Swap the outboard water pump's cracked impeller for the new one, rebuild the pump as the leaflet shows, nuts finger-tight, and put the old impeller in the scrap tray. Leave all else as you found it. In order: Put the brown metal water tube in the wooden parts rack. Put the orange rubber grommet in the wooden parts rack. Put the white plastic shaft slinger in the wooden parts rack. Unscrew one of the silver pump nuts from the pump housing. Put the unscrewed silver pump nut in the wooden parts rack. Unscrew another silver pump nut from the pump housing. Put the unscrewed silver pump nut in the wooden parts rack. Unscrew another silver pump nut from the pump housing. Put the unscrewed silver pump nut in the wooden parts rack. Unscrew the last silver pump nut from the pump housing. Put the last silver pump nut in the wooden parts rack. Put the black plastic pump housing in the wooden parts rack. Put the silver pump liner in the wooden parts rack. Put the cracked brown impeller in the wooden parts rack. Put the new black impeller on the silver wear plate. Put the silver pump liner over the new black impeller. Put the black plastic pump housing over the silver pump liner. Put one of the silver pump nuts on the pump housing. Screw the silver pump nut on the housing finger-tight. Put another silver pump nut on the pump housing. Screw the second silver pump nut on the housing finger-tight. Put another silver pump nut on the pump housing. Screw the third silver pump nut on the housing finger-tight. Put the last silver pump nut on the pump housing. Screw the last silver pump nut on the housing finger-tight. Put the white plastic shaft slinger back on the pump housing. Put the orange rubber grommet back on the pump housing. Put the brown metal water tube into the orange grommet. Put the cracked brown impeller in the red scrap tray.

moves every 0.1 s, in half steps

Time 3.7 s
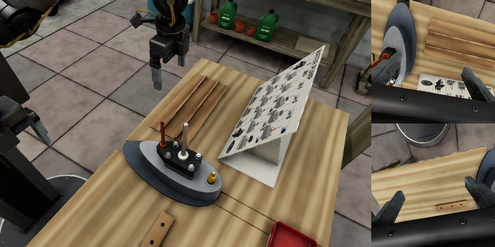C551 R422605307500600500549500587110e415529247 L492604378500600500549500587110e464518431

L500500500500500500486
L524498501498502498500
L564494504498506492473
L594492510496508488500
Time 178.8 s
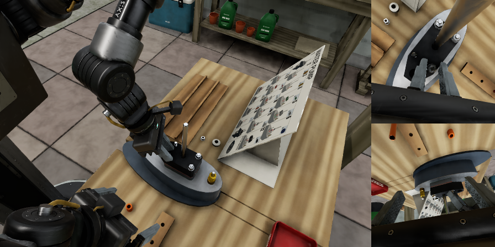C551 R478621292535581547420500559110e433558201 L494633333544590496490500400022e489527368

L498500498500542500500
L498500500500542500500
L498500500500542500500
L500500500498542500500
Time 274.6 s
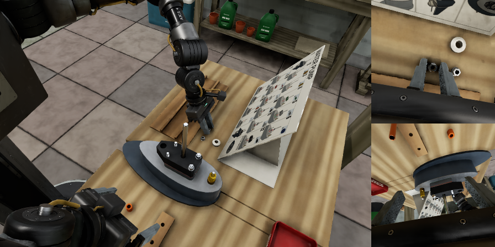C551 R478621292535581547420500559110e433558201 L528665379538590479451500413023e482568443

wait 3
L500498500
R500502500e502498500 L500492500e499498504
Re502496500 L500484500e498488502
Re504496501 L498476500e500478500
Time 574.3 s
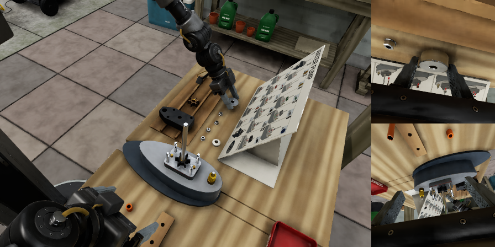C551 R477621292535581547420500559110e418580212 L554663412554578469549500587053e475561439

L500500500500500500460
L500500500500500500460
L500500500500500500460
L500500500500500500490
L500500500500500500490
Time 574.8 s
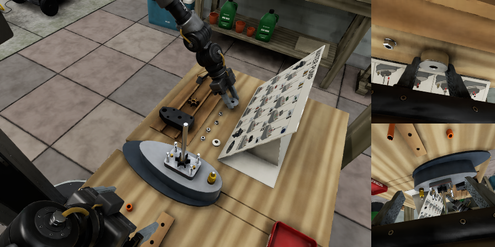C551 R477621292535581547420500559110e418580212 L554663412554578469549500587047e475561439

L500500500500500500490
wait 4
L498484502e503480509
L496466501
L496446501
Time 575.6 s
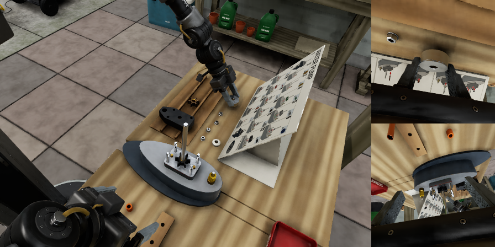C551 R477621292535581547420500559110e418580212 L554659413554578470549500587047e475557440

L490438497
L484430485
L476428474
L470434461500502500500
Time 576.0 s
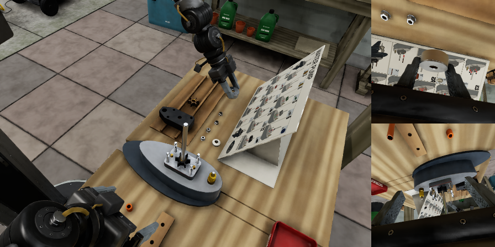C551 R477621292535581547420500559110e418580212 L550645409554578470549500587047e473547449

L465440454500504500500
L463446450500506500500e491462521
L461446450500508500500
L459448449500508502500
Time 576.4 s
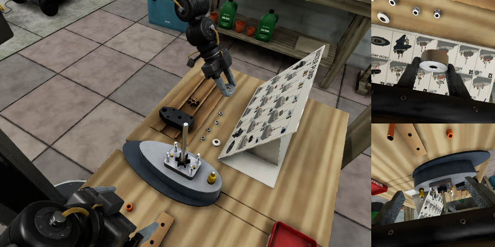C551 R477621292535581547420500559110e418580212 L542634399553578468553499585047e470539454

L457446449500508502500
L460448447500508500500
L460450443500510500500
L461450439500510500500
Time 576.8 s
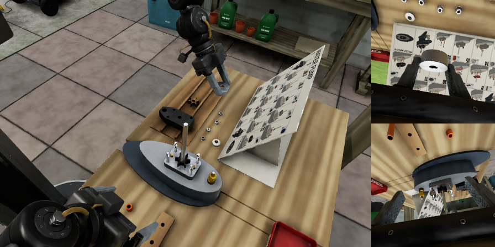C551 R477621292535581547420500559110e418580212 L534624388551578465558500582047e468535457

L463448440500510502500
L465450440500508502500
L465454440500508500500e514482490
L465456438500508500500
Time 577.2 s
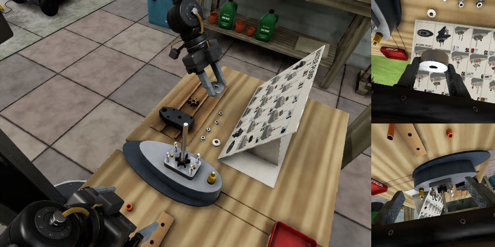C551 R477621292535581547420500559110e418580212 L526614376549579462562499578047e470532456

L466458434500508500500
L466458430500510500500
L468456428498510500500
L466454430498508500500e536476465
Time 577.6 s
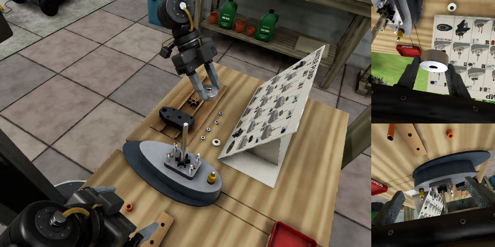C551 R477621292535581547420500559110e418579212 L519605363546578458567500574047e475529451

L466454432500508500500
L466458432500506500500
L468462428500504500500
L469474426
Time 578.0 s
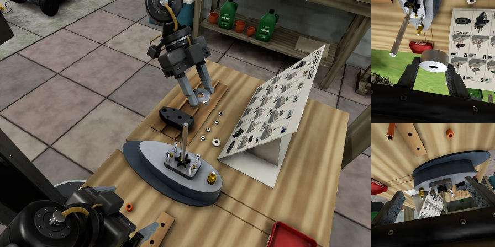C551 R477621292535581547420500559110e418580212 L513597349545578456570500572047e483524441

L471484425
L470494429
L472498433e541484415
Re503494496 L478502446
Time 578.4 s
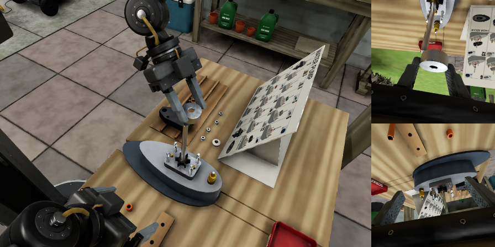C551 R477621292535581547420500559110e418579212 L507595334545578457570500572047e492521424

L484502459500502500500
L489502478
L497498491
hold
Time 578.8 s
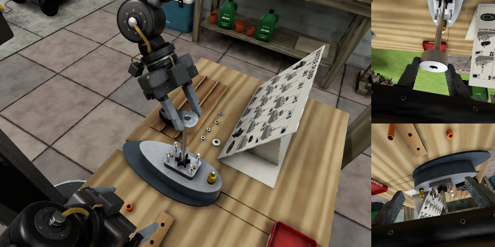C551 R477621292535581547420500559110e418579212 L505596330544578456570500571047e495520417

hold
hold
L498506502
L495514503
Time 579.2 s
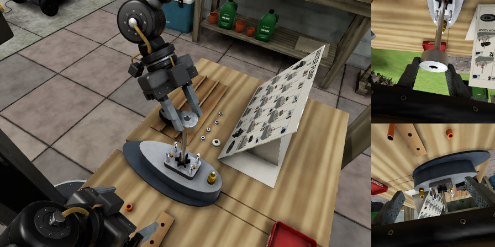C551 R477621292535581547420500559110e418579212 L505597330544578456570500571047e495521417

L497516504
L497516504
L498516502
L498516500
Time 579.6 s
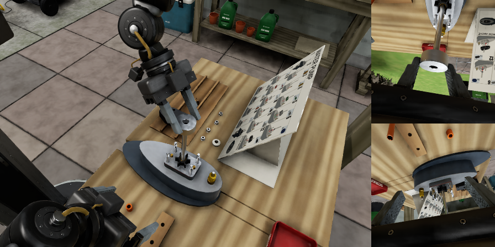C551 R477621292535581547420500559110e418579212 L505600331544578456570500571047e495524418

L500510498
hold
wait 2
L500500502
L499500504
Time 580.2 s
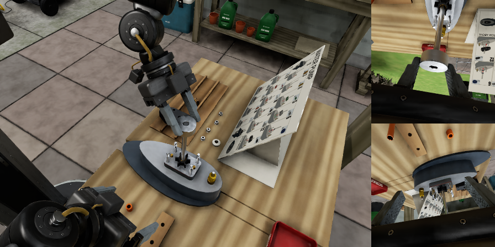C551 R477621292535581547420500559110e418579212 L505601331544578456570500571047e495526418

L497504504
L497506504
L498506502500498500500
L500506500
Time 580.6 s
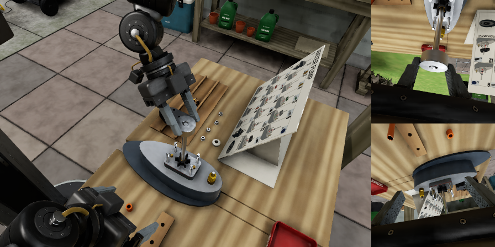C551 R477621292535581547420500559110e418579212 L504602332545578456570500571047e494527419

L500508500
L502508502500498500500
L499508504
L499506504500498500500
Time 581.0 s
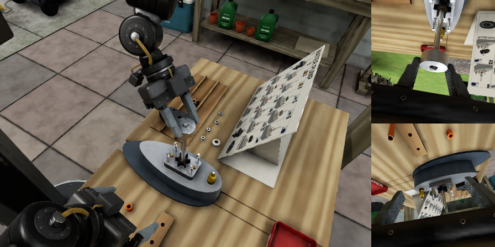C551 R477621292535581547420500559110e418579212 L505603331545578456569500572047e495528418

hold
hold
L499502504
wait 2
L500516502502494500500
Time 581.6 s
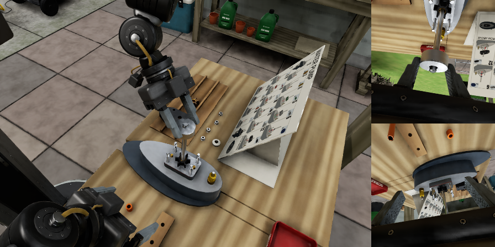C551 R477621292535581547420500559110e418579212 L505604331545578457569500572047e494528418

L500532502502490500500
L500540502500488500500e505522479
L499540504500488500500
L499542504500488500500
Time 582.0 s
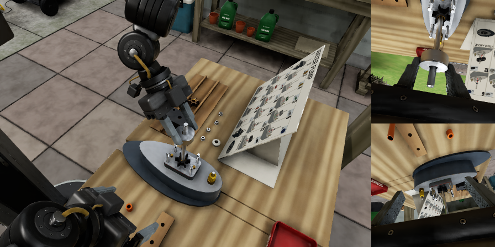C551 R477621292535581547420500559110e418579212 L505611331548578460563500577047e495533414

L501548506500486500500
L501552506500484500500
L499554504502484500500
L499554504502484500500
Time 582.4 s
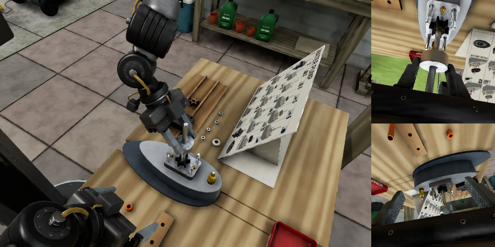C551 R477621292535581547420500559110e418579212 L505621332552578465555500583047e495541411

L500550502500486500500
L499542504500490500500e495526491
L499534504
L499530504
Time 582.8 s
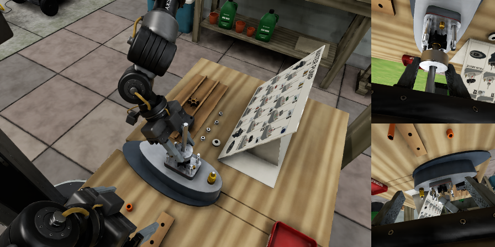C551 R477621292535581547420500559110e418579212 L505630332554578469549500587047e494547408

L501530504
L501518504
L501508504
hold
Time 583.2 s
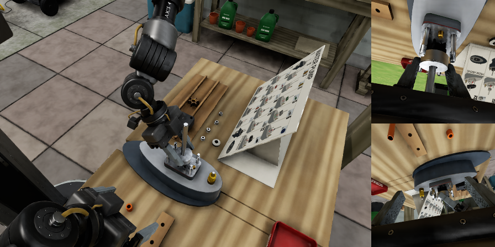C551 R477621292535581547420500559110e418579212 L505634332554578469549500587047e493550409

hold
L498500500
L496502497
hold
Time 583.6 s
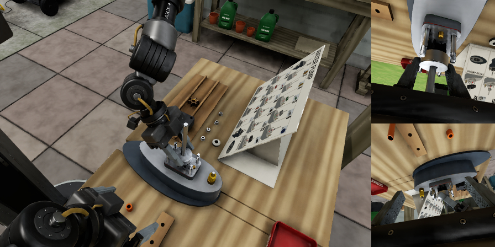C551 R477621292535581547420500559110e418579212 L505634332554578470549500587047e493550409

L498500498
L498500498
L498502498
L500504500
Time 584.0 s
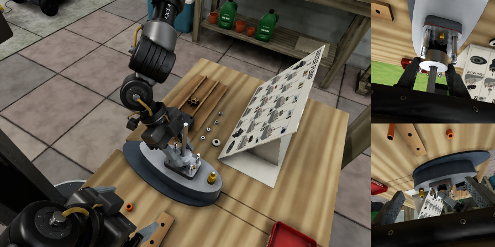C551 R477621292535581547420500559110e418579212 L505634331554578470549500587047e493550408

L500506500
L500506500
L498506500
L498504500
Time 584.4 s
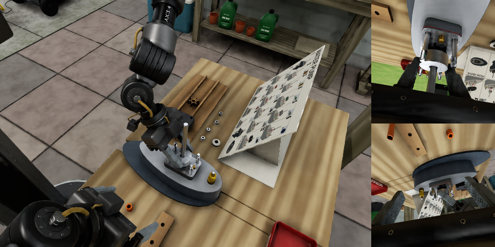C551 R477621292535581547420500559110e418579212 L505636331554578470549500587047e493551409

L498504500
hold
hold
hold
L498504500
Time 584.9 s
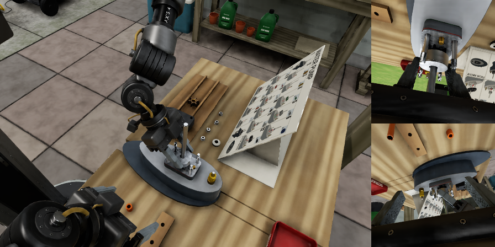C551 R477621292535581547420500559110e418579212 L505636331554578469549500587047e493552409

L498508500
L498512500
L498512500
L498510500
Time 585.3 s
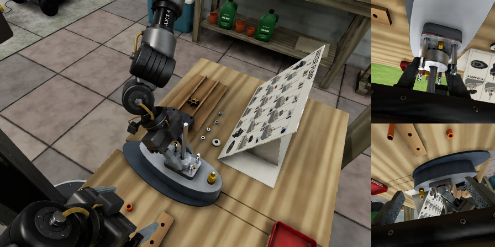C551 R477621292535581547420500559110e418579212 L505639331554578470549500587047e492553409

L498506500
L498504500
L498506500
hold
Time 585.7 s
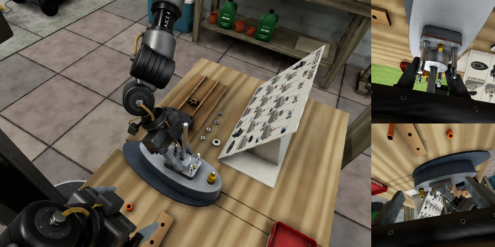C551 R477621292535581547420500559110e418579212 L505639331555578469549500587047e492554409

hold
hold
L498502500
L498498500
hold
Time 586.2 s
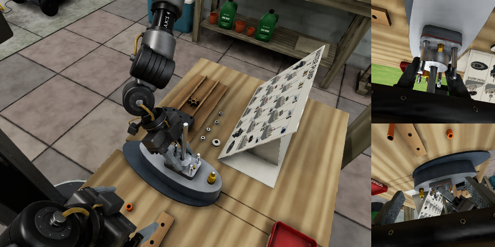C551 R477621292535581547420500559110e418579212 L505639331554578469549500587047e492554409

hold
hold
L498498500500500500514
L498498500500500500507
hold
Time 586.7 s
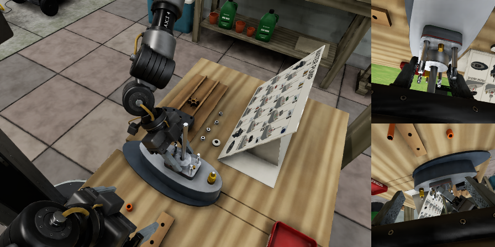C551 R477621292535581547420500559110e418579212 L505639331554578469549500587054e492554409

hold
hold
hold
L495486507e504488503
L488470512
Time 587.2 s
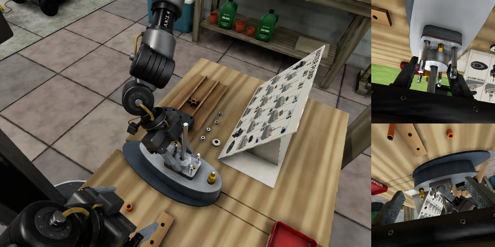C551 R477621292535581547420500559110e418579212 L504638332554578469549500587054e492553409

L477454517
L473446520e507470505
L470452522
L472466524
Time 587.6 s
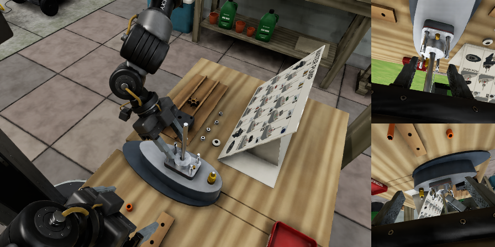C551 R477621292535581547420500559110e418579212 L499628336554578469549500587054e494547411

L472478526504504499500
L475480529509510495500
L480484527513520492500
L486490522518526491500
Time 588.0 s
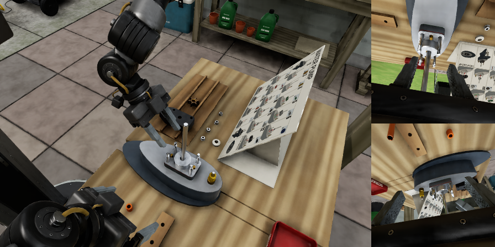C551 R477621292535581547420500559110e418579212 L494624341555578469556494583054e494545412

L491494521520530489500
L495496521522530487500
L497498522522530487500
L499500522522530487500
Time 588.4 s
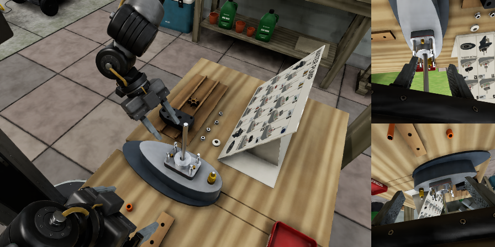C551 R477621292535581547420500559110e418579212 L493623345555578469570477567054e492545418

L501500522522530487500e476510553
L501500522520530487500e473512555
L501500522520532489500
L501502522522532489504
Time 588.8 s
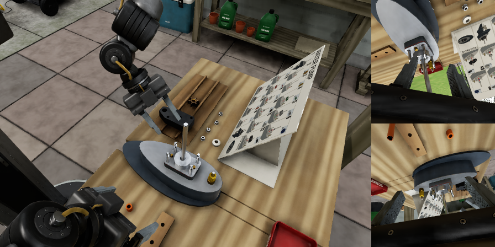C551 R477621292535581547420500559110e418579212 L493624350555578469580462547054e487547428

L501500522522532487500
L499502520520530487500
L499502522520530487500
L501500520520532487500
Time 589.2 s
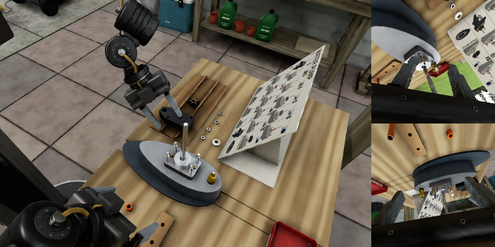C551 R477621292535581547420500559110e418579212 L493624355555578469584450522058e480550438

L503500521522532487500
L503500521522530487500
L503502521522530487500
L503502521520530487500
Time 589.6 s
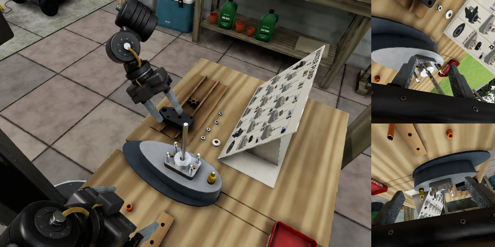C551 R477621292535581547420500559110e418579212 L494624359555578469581441496058e475551445

L503502521520532487500
L505502521520530487500
L504500513513518492500
L501500504505508497500
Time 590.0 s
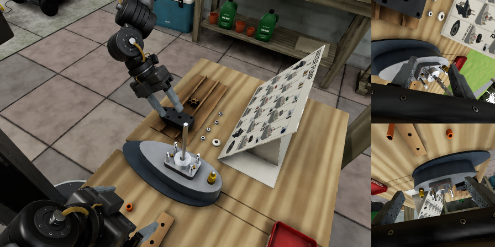C551 R477621292535581547420500559110e418579212 L495625363555577469573437474058e470551450

hold
L500500500
hold
hold
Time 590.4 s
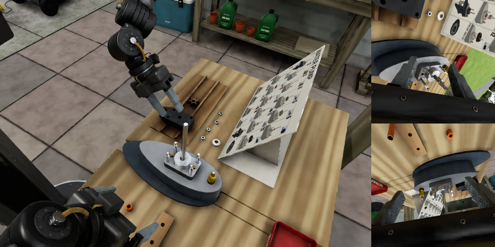C551 R477621292535581547420500559110e418579212 L495625363555577468572437473058e469551451

L501502508509512495505
L502502516518524491500
L503504523522530487500
L503504523522530487500
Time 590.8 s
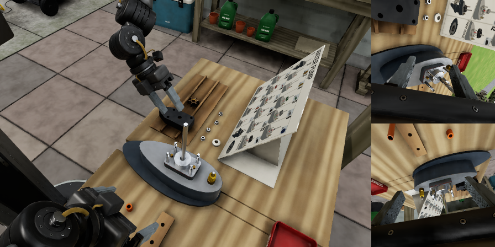C551 R477621292535581547420500559110e418579212 L495625365555577468564436457063e467551453

L503506523522530487500
L503506523520530487500
L501508520520530487500
L503506521520530487500e486492514
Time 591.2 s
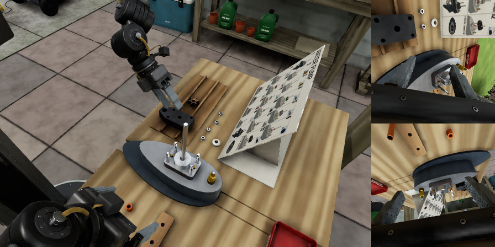C551 R477621292535581547420500559110e418579212 L496627370556577468547439436063e463550457

L503508519522530487500
L503510519522530485504
L502514514522530487500
L502516514522530487500
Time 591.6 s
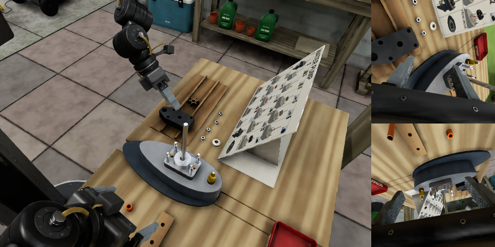C551 R477621292535581547420500559110e418579212 L496629374556576468526447419067e461550459

L504516515522530487500
L502516514522530487500
L504516515520530487500
L504516513520530487500
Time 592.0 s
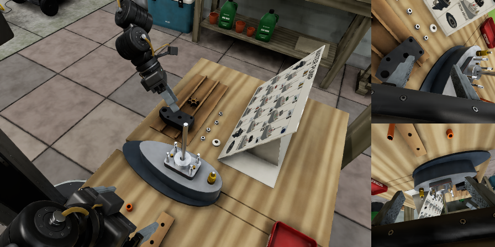C551 R477621292535581547420500559110e418579212 L497632377556576468503459409067e459550460

L504518513522530487500
L502518510522530487500
L500518510522530487500
L500518510522528487504
